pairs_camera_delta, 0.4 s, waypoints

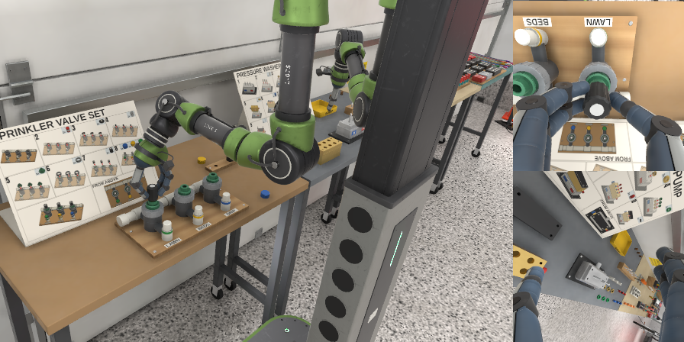R 274 -310 1638, -15 25 96, 0 -97 25, 126, tips 0 -75 146, 12 74 147, -12 74 147. L -279 55 1158, -10 86 51, -74 28 -62, 21, tips 0 20 145, 12 -18 146, -12 -19 146. Camera 792, 11 -86 -50

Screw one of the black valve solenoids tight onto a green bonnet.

R: position x=+1 y=+0 z=+1 rotation rx=+0.0 ry=-0.6 rz=-0.3 index index_x=+0 index_y=+0 index_z=+0 middle middle_x=+0 middle_y=+0 middle_z=+0 | L: position x=+1 y=+0 z=+0 rotation rx=-4.3 ry=+36.4 rz=+21.8 grip=-14 thumb thumb_x=+0 thumb_y=-7 thumb_z=-2 index index_x=+0 index_y=+3 index_z=-1 middle middle_x=+0 middle_y=+4 middle_z=-2
